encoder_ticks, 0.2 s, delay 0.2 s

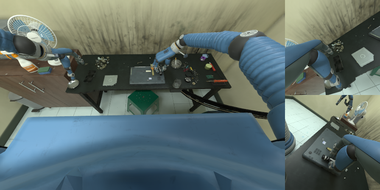R joints 82 22 63 44 -29 -58 -92, 786 -189 805, 0 1 -100, 0 100 1, 19, tips 26 51 198, 42 95 199, 11 96 199, -19 69 91. L joints 141 47 1 111 44 16 -89, 652 501 955, 0 0 -100, -100 0 0, 146, tips 26 11 198, 42 -161 200, 11 -161 200, -18 -64 106. Torso joints 339. Camera 91 1 1486, 51 -1 -86, -2 -100 0
2984,2302,2760,2550,1715,1389,997,19,26,51,198,42,95,199,11,96,199,-19,69,91,3653,2588,2059,3314,2546,2229,1033,146,26,11,198,42,-161,200,11,-161,200,-18,-64,106,339

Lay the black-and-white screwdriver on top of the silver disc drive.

3002,2311,2756,2572,1715,1391,1010,4,28,63,195,41,89,197,11,92,197,-19,68,91,3653,2589,2060,3314,2546,2230,1033,146,26,10,198,42,-161,200,11,-161,200,-18,-64,106,339
